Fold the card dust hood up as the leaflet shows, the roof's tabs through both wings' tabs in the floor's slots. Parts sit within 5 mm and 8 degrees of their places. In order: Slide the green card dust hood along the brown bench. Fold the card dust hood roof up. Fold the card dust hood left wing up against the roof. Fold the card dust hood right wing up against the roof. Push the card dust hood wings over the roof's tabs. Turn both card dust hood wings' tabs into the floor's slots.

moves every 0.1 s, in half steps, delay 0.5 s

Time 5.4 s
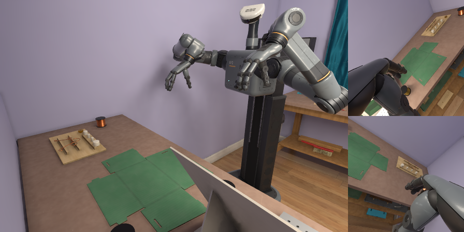C519 R506549509500600500407500464096t517487622i529606624m506607625r482607621e511511605 L567530422501600500593500536096t517513622i529394623m506393625r482393621e650549434

hold
B501500503
B503500509
B506500520
B509500531
L501502497 B512500540
R500500496 B515501548
R501500497 L502500499 B518501556
B520501562
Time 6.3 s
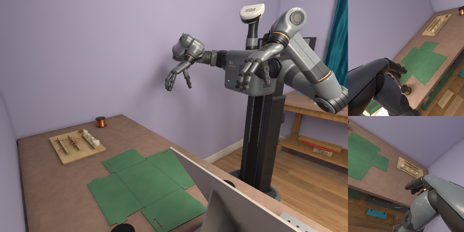C519 R506549507500600500407500463096t517487622i529606624m506607625r482607621e510511604 L569530421500600500593500537096t517513622i529394623m506393625r482393621e651549434

B522501567
R502500499 L502500499 B524502573
B525502579
B526502581
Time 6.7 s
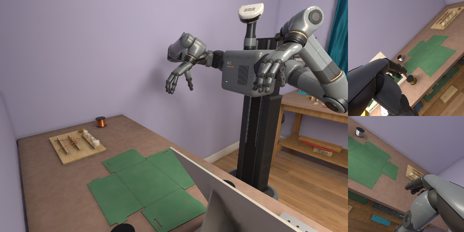C519 R508549490500600500413500451096t517487622i529606624m506607625r482607621e501511589 L581530413500600500587500549096t517513622i529394623m506393625r482393621e660549435

B526502582
B526502583
R500500500 B526502582
B526502579
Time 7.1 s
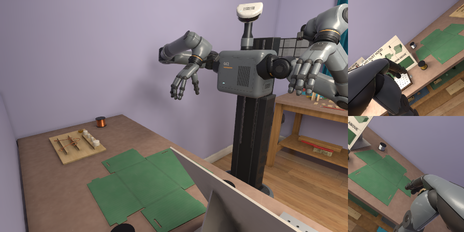C519 R516549464500600500424500434096t517487622i529606624m506607625r482607621e488511560 L603530403501600500575500566096t517513622i529394623m506393625r482393621e674549441

B525502577
B523502573
B522502567
B520502560
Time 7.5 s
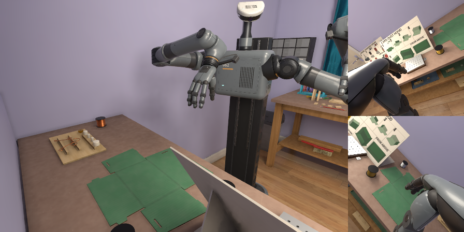C519 R532549435500600500443500418096t517487622i529606624m506607625r482607621e482511522 L631530397500600500557499582096t517513622i529394623m506393625r482393621e691549452

B517501553
B514501545
R497498504 L498498501 B512501537
B510501529
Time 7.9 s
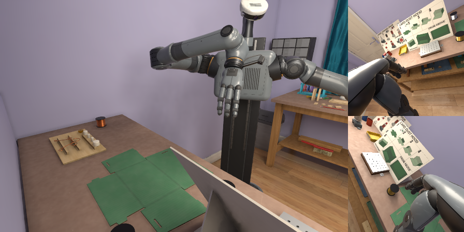C519 R552549412500600500463500407096t517487622i529606624m506607625r482607621e484511485 L658530398500600500537499593096t517513622i529394623m506393625r482393621e704549465

L498500501 B506501519
L497500499 B503501509
R496500502 B502501498
B505501487
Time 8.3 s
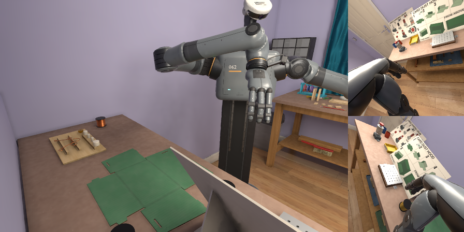C519 R569549400500600500477500403096t517487622i529606624m506607625r482607621e491511460 L675530402500600500523499597096t517513622i529394623m506393625r482393621e711549476

B510500474
L495500496 B516500461
R495502496 B521500449
B525499439
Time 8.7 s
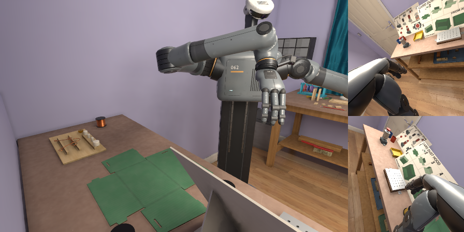C519 R574549397500600500482500402096t517487622i529606624m506607625r482607621e494511451 L680530404500600501518499598096t517513622i529394623m506393625r482393621e713549481

R496500500 L495500498 B528499429
B530498422
B532498418
B534497415
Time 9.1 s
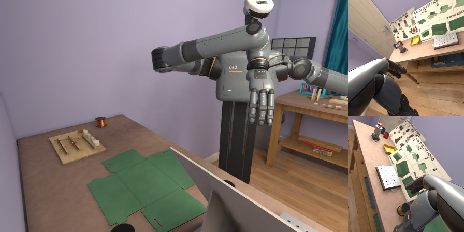C519 R563549394500600500474500403096t517487622i529606624m506607625r482607621e489511454 L670530393500600500525500597096t517513622i529394623m506393625r482393621e709549470

B535497415
B534497416
B533497420
B530497426
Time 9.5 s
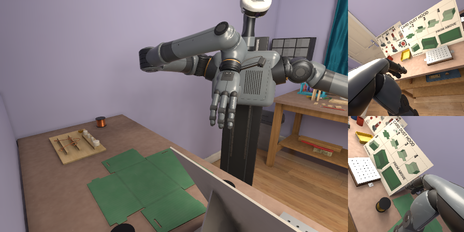C519 R536549391500600500456500410096t517487622i529606624m506607625r482607621e475511463 L639530369500600500544500590096t517513622i529394623m506393625r482393621e695549438

B527497435
B524498444
B520498455
L504500500 B515499467
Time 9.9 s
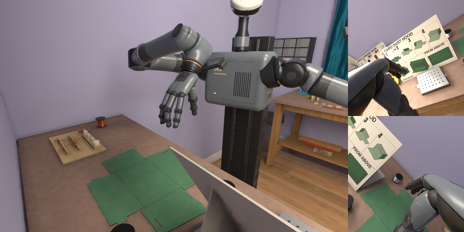C519 R502549394500600500436500423096t517487622i529606624m506607625r482607621e460511479 L598530348500600500564499577096t517513622i529394623m506393625r482393621e668549403

R504498500 B510499478
B505499491
R506498499 L507498501
hold
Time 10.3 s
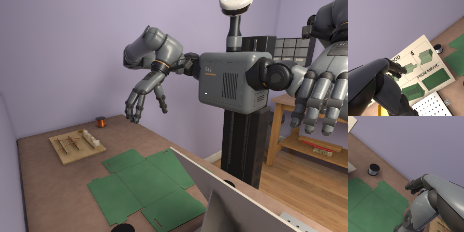C519 R477549403500600500423500436096t517487622i529606624m506607625r482607621e452511495 L562530340501600500577499564096t517513622i529394623m506393625r482393621e640549379

hold
hold
hold
B500500500
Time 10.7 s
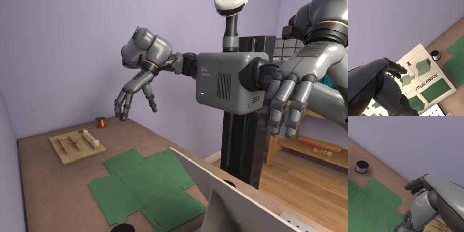C519 R470549406500600500419500441096t517487622i529606623m506607625r482607621e449511501 L551530338501600500581499559096t517513622i529394623m506393625r482393621e629549371

Rm500487500r500495501
Rm500461491r502473499
Ri500499500m500444469r505441478
Rm500453455r504441453
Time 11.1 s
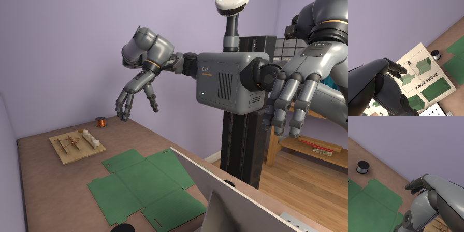C519 R471549406500600500420500441096t517487622i529606623m506607625r482607621e449511500 L553530338500600500580500560096t517513622i529394623m506393625r482393621e629549372

Rm500476461r502465449
Rr500491467
Rr500499491
Rm500500498r500500497
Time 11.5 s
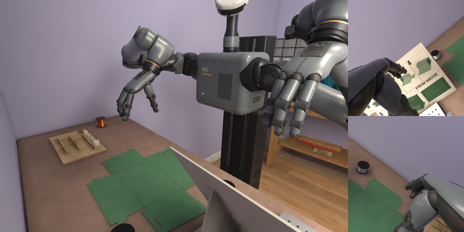C519 R471549406500600500420500440088t517487622i529606624m506579621r484589622e449511500 L553530338500600500580500560096t517513622i529394623m506393625r482393621e629549372

hold
Lm500513500r500505501
Lm500539491r502527499
Li500501500m500556469r505559479
